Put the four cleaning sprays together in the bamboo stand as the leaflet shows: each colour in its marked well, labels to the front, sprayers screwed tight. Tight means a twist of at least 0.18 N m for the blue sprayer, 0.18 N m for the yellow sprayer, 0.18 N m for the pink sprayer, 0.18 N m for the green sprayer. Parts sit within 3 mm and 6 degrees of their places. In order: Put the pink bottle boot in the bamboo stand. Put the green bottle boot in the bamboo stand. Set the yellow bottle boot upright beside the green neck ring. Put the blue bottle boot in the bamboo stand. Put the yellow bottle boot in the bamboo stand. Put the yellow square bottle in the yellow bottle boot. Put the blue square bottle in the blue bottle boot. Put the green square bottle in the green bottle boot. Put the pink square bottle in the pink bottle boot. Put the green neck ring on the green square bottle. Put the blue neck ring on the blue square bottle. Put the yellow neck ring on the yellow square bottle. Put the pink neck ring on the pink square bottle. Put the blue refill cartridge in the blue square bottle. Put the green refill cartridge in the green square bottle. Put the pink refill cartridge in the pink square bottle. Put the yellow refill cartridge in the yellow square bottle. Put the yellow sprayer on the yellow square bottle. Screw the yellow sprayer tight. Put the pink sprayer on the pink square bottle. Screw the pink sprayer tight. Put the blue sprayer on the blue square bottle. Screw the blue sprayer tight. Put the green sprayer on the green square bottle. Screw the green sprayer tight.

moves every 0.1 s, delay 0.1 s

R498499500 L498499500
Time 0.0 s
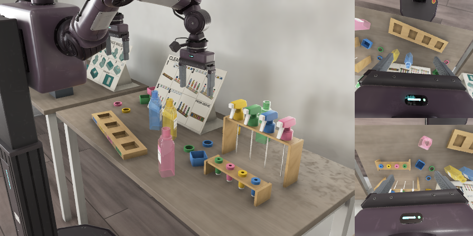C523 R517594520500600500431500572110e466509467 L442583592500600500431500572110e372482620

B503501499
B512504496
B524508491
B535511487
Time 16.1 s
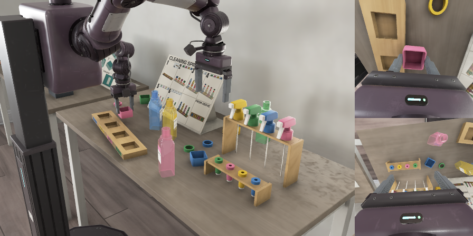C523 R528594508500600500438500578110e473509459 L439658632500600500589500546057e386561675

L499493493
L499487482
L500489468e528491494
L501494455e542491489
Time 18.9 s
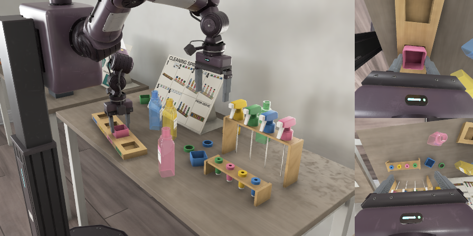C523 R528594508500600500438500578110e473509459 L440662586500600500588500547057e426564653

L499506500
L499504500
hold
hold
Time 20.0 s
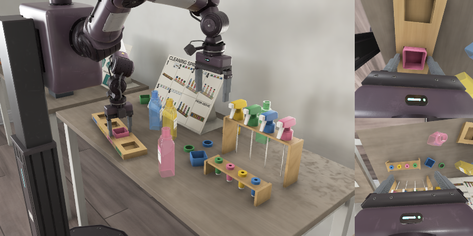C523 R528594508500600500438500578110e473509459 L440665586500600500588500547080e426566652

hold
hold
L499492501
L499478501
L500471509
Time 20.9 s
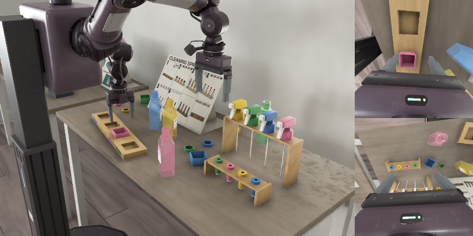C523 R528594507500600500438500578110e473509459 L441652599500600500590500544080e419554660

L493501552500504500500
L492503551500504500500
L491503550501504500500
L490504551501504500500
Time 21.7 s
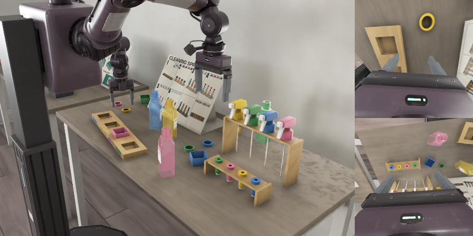C523 R528594508500600500438500578110e473509459 L434655648500600499595500532080e377548676

L499503552501504500500e482507501
L503503551501504500500e492508500
L508503550500504500500e503504500
L515503549500504500500e515500500
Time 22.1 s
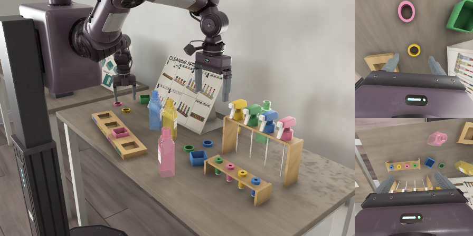C523 R528594508500600500438500578110e473509459 L435657668500600500596500527080e371550676

L520503547501504500500
L525503543501504500500
L530503540501503499500
L530502534501503499500
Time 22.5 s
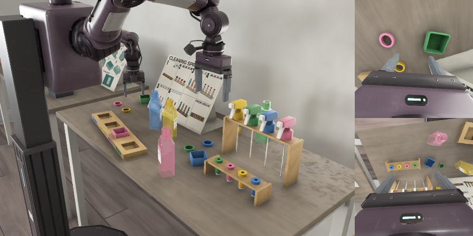C523 R528594508500600500438500578110e473509459 L447658691500600500598500521080e385551675

L525502525500503500500
L518501516
L509500508501501499500
L503499503
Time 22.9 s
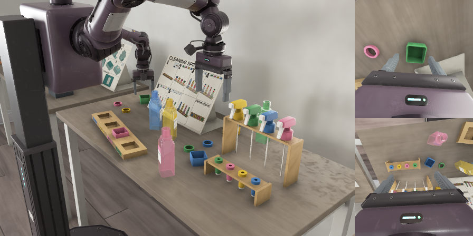C523 R529594508500600500438500578110e473509459 L456659699500600499598500517080e395553673

L500499501
hold
hold
hold
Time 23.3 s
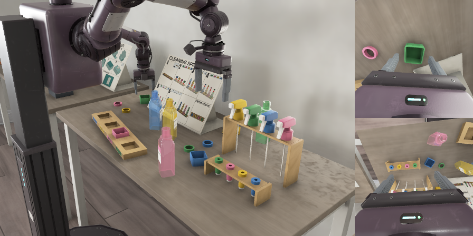C523 R528594508500600500438500578110e473509459 L456659699501600500598499517080e396554673

hold
hold
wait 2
L500507499
L500513499500500501500
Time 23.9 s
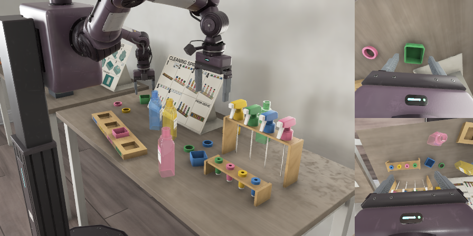C523 R528594508500600500438500578110e473509459 L456660699501600500598499517080e395554673

L499515499
L499513499
L498509499
L499504500
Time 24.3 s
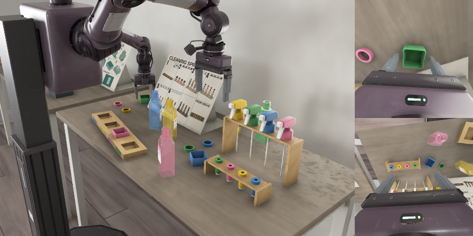C523 R528594508500600500438500578110e473509459 L457666699499600500598501517080e398558672

L499502499
hold
hold
hold
L498499500500500500474
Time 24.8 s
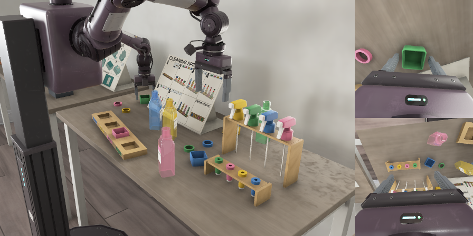C523 R528594508500600500438500578110e473509459 L457667699500600500598500517080e399558671

hold
hold
hold
hold
L499500499500500500494
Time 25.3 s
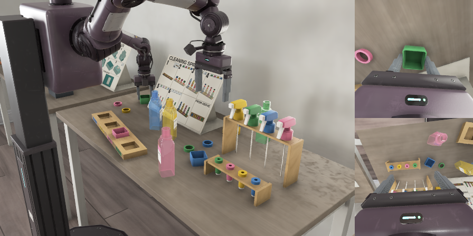C523 R528594508500600500438500578110e473509459 L456667699499600500598501517058e399558671

L498494499
L496484497e496488502
L489479491500499499500
L477482481500498499500
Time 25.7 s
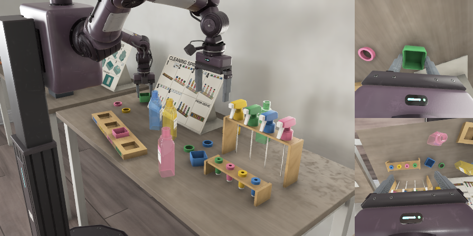C523 R529594508500600500438500578110e473509459 L455662697500600500598500518057e394554673

L471488471500498500500
L473493463500497500500
L478495459500497500500
L484496456499497500500e485497501
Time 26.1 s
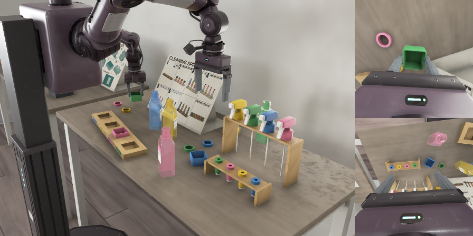C523 R528593508500600500438500578110e473509459 L443658682500600501598499522057e379551676

L489495454499497500500
L492495453500497500500
L494496453500497501500
L495496453499497501500
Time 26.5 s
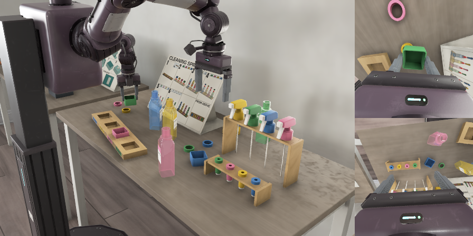C523 R528594508500600500438500578110e473509459 L440656664500600501596499526057e376550676

L496495453499497500500
L495496453500497500500e516501498
L493496457500498500500e517500498
L493497465500498500500
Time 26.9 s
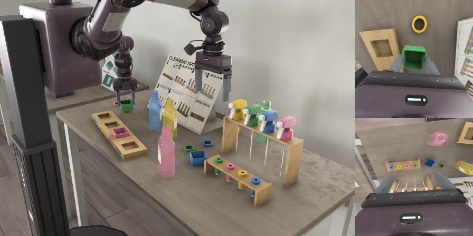C523 R528594508500600500438500578110e473509459 L438654641500600501595500531057e383551676

L494498478
L497498491
hold
hold
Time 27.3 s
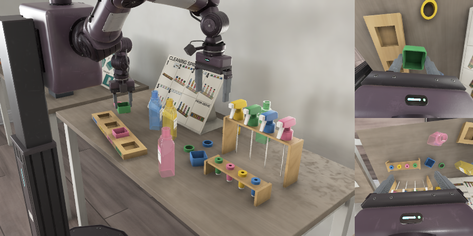C523 R528594508500600500438500578110e473509459 L437654635500600501595500532057e385552675

hold
hold
B500499500
B497492500
B492480500
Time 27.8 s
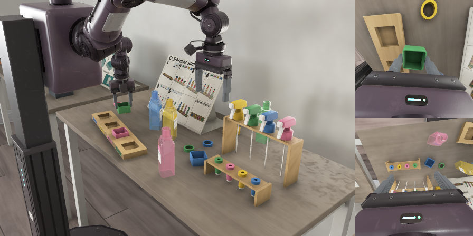C523 R528594507500600500438500578110e473509458 L437654635500600500595500532057e386552674

L499499497 B487467499
B483457499
B481453499
B482456500
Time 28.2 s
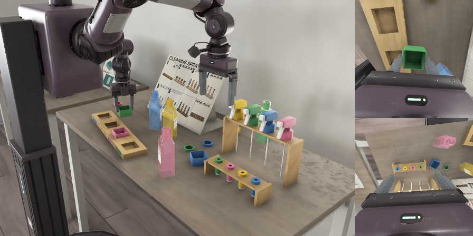C523 R533594491500600500438500578110e478509440 L442654618500600500595500532057e391552656

B486463500
B490475500
B495489500
hold
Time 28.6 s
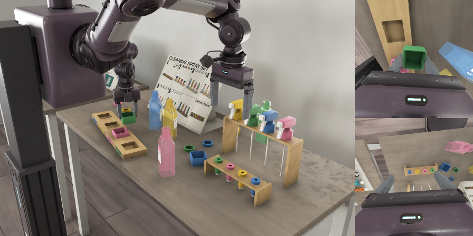C523 R538594475500600500438499578110e483509428 L447653602499600501595500532057e394552644

L498500502499500499500
hold
L500498497
hold
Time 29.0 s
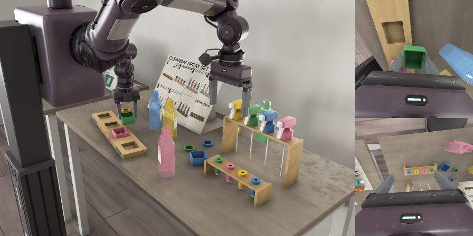C523 R537593477500600500438500578110e482509428 L446654604500600500595500532057e394552644

hold
hold
hold
L500494493500499500500
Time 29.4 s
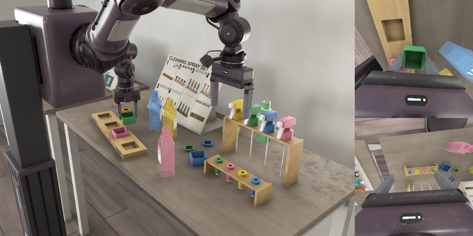C523 R538594476500600500438500578110e482509428 L446654603500600500595500532057e394552644

L502488482500498500500
L505489467500497500500
L507494454500495500500
L508499448500494500500
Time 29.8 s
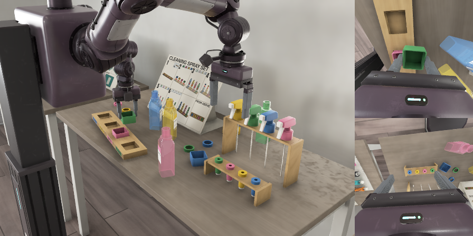C523 R538594476500600500438500578110e482509428 L448650593500600500593500536057e405552641

L508504448500494500500e551508478
L508509448499494500500e553502471
L507513452499495500500e547505469
L505514464500496500500e533512475
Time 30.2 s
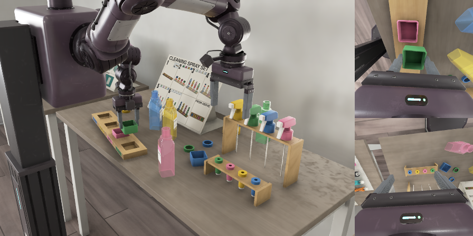C523 R538594476500600500438500578110e482509428 L453653569500600500590500544057e428555629

L502515477e519514484
L500511489499499499500e508508492
L499506497e502504497
L499503501
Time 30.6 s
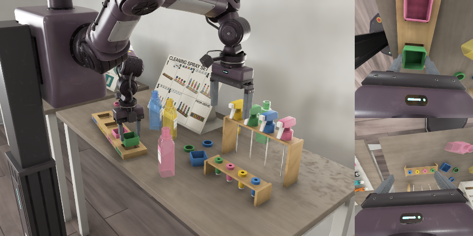C523 R538594476500600500438500578110e482509428 L454658561500600500588500547057e433559625

hold
L499499500
hold
hold
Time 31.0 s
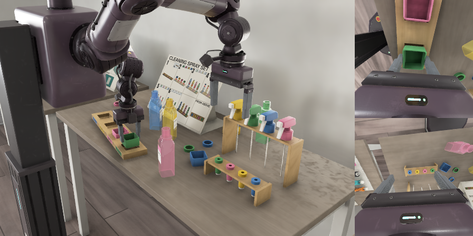C523 R538594476500600500438500578110e482509428 L454659561500600500588500547057e433560625

hold
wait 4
L498501501500499500500
L497503502
L497506501
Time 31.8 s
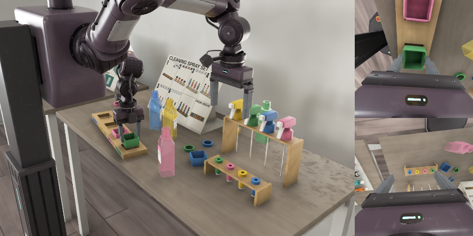C523 R538594476500600500438500578110e482509428 L454659561500600500588500547057e433560625

L498508500
L499508500
L499508500
L498506500
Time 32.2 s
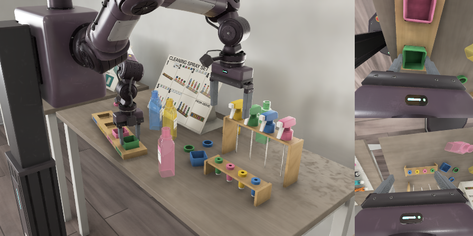C523 R538594476500600500438500578110e482509428 L454663561500600500588500548057e433562625

L498504500
L499502500
hold
hold
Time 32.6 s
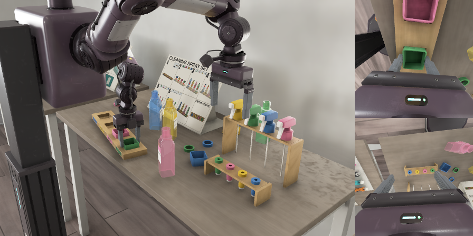C523 R538594476500600500438500578110e482509428 L454665561500600500588500548057e433563624

hold
R498500500
R497502499501502500500
R496504499503503501500
R495507500504503501500e502512492
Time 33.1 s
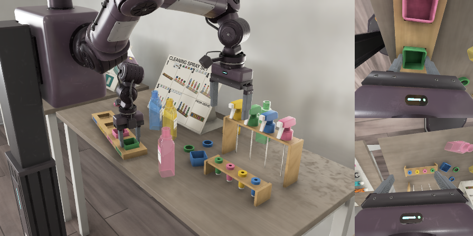C523 R537595476499600502440498580110e482510427 L454665561500600500588500548057e433563624

R494509501504504501500e503515491
R493511502504504502500e503517491
R492513504505504503500e504520490
R491515507506505504500e504523488
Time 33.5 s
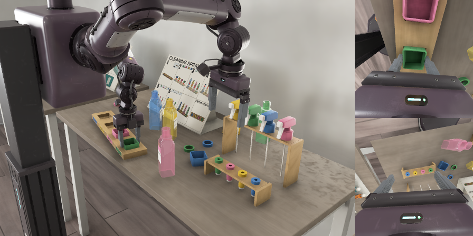C523 R535599476497600508444491583110e482516423 L454665561500600500588500548057e433563624

R490516510507505504500e505525490
R488517514507504504500e506527491
R487518518507503504500e508528493
R486518522506502505500e513531496
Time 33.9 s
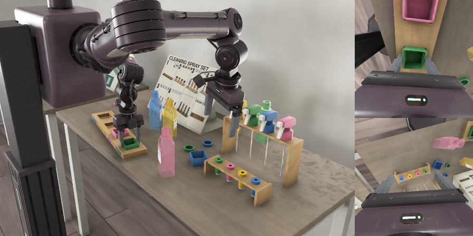C523 R530608483490597520452477585110e484529417 L454665561500600500588500548057e433563624

R485517527506500505500e515532498
R485516531506499505500e518531503 L499500501
R484514532505498505500e519529505
R482512534504497504500e520525508
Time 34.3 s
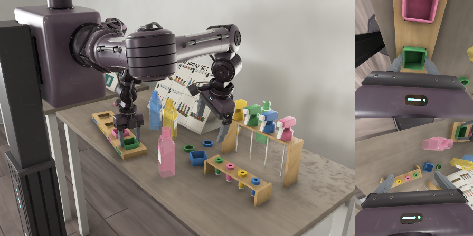C523 R525615494483595528453467582110e489540417 L454665561500600500588500548057e433563624

R482510535503495503500e523522512
R482507534502494502500e525519516
R483505532501494501500e524515518
R483504529499493500500e524511520
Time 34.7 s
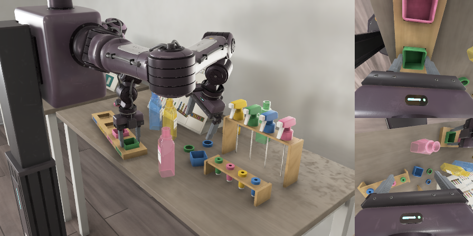C523 R517620511476593529448462576110e501551425 L454665561500600500588500548057e433563624

R484503525498493499500e523505522 Le501500500
R487501522497493497500e521500522
R489500518496493496500e521495523 Le500500501
R491500513495493495500e518491522
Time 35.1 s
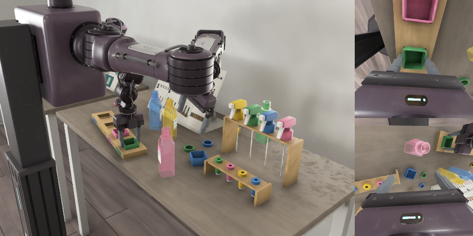C523 R512621520476594523439467572110e508552432 L454665561500600500588500548057e433563624

R495498510495494494500e515488523
R497498506494495493500e514487520
R499499503494496493500e511483520
R501498501494497493500
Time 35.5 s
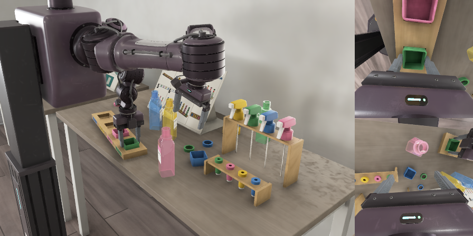C523 R510621524484598513431479569110e515547441 L454665561500600500588500548057e433563624

R503497499495497493500e506483516
R504497498495498493500
R505497497496498494500e503486512
R504497497496499495500e503488510
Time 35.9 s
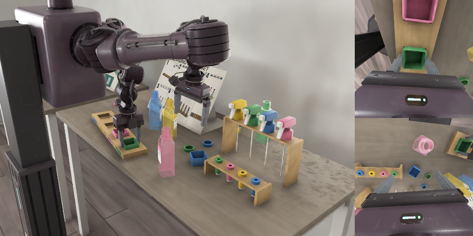C523 R513620523495600504426493567110e518539448 L454665561500600500588500548057e433563624

R503497498497499496500e502489509
R502497498498499497500
R501498498499500498500
R500499500499500499500
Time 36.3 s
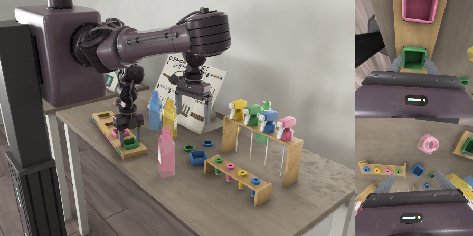C523 R515619522499600500425499567110e518536450 L454665561500600500588500548057e433563624

R499499500
hold
hold
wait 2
R497499500
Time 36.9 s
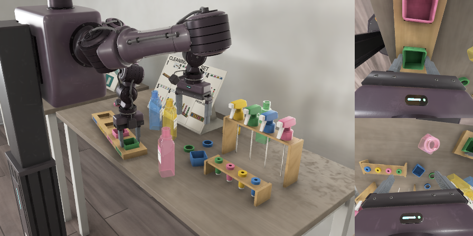C523 R515619522499600500425500566110e519535451 L454665561500600500588500548057e433563624

hold
hold
R498498501500500499470 L499500500500500500523
hold
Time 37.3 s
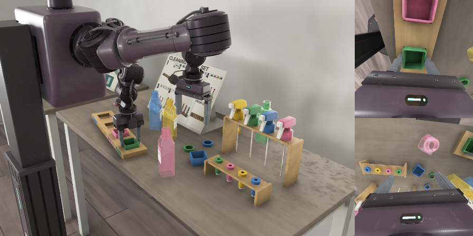C523 R514619522500600500425500567110e519535451 L454665561500600500588500548057e433563624

R499499500
hold
hold
hold
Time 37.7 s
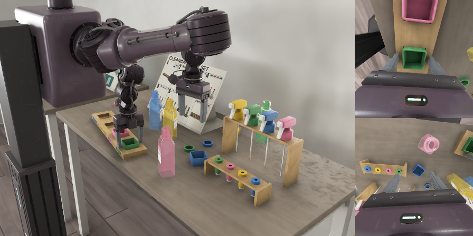C523 R514619522500600500425500566080e519535451 L454665561500600500588500548080e433563624

hold
L498491500
L498477500
L498471509
L497472523
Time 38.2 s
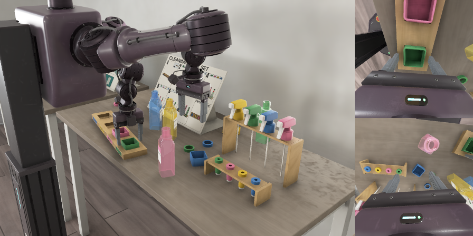C523 R514619522500600500425500566080e519535451 L453660561500600500588500548080e433561625

L495476535
L494479543
L494481546e458479524
L494481546e457480520
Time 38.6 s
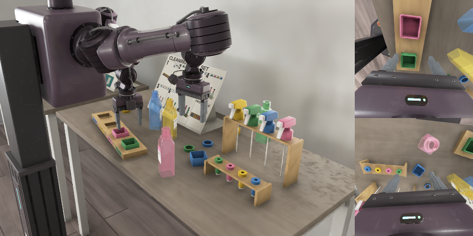C523 R514619522500600500425500566080e519536451 L452648578500600500588500548080e415549638

L494480545e458484515
L494481545501500500500e459486512
L494482546
L495481546
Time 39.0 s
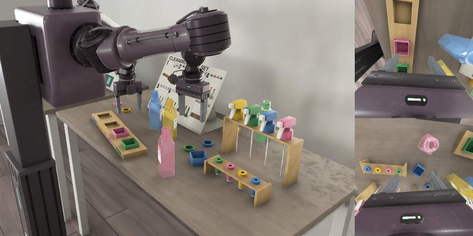C523 R514619522500600500425500566080e519535451 L450641596500600500588500547080e400544642

L495481545e466489503
L494481545e472484499
L494481545e475486498
L495480545
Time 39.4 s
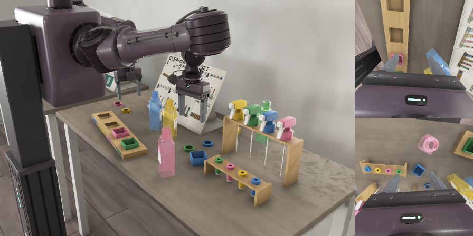C523 R514619522500600500425500566080e519536451 L448632616500600500588500547080e384538644

L494481545
L494481545
L494481545e490494498
L495481545e496486496
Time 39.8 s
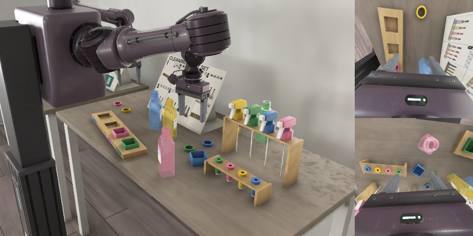C523 R514619522500600500425500566080e519535451 L445623639500600500588500548080e373535643

R499500499 L495483540e500488497
L496485532e502494499
L497490520e503495499
L499496508e504498500
